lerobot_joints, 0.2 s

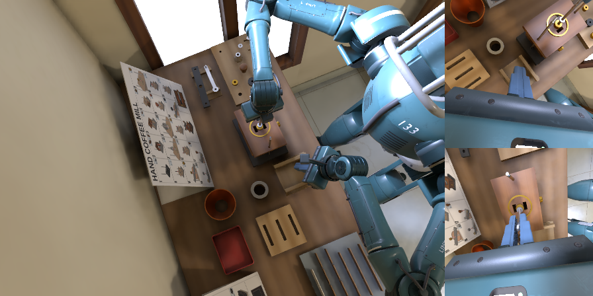R joints 99 44 -90 116 -84 101 -18, 395 -180 204, -1 -14 -99, -100 1 1, 6. L joints 105 34 -103 137 -114 60 -116, 350 9 186, 36 -41 -84, -74 -67 1, 0. Torso joints 379. Base. Camera 576 215 1241, -3 -31 -95, -93 37 -9
{"right_j1.pos": 98.8, "right_j2.pos": 44.0, "right_j3.pos": -89.5, "right_j4.pos": 115.6, "right_j5.pos": -83.5, "right_j6.pos": 100.9, "right_j7.pos": -18.0, "right_grip.pos": 6, "left_j1.pos": 105.2, "left_j2.pos": 34.1, "left_j3.pos": -102.8, "left_j4.pos": 136.6, "left_j5.pos": -114.0, "left_j6.pos": 59.9, "left_j7.pos": -116.3, "left_grip.pos": 0, "t1.pos": 379.1, "forward.pos": 0.0, "left.pos": 0.0, "turn_left.pos": 0.0}

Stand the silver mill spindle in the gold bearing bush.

{"right_j1.pos": 98.7, "right_j2.pos": 44.2, "right_j3.pos": -89.6, "right_j4.pos": 115.9, "right_j5.pos": -83.7, "right_j6.pos": 100.8, "right_j7.pos": -17.9, "right_grip.pos": 0, "left_j1.pos": 105.2, "left_j2.pos": 34.1, "left_j3.pos": -102.8, "left_j4.pos": 136.6, "left_j5.pos": -114.0, "left_j6.pos": 60.0, "left_j7.pos": -116.3, "left_grip.pos": 1, "t1.pos": 379.2, "forward.pos": 0.0, "left.pos": -0.2, "turn_left.pos": 0.0}
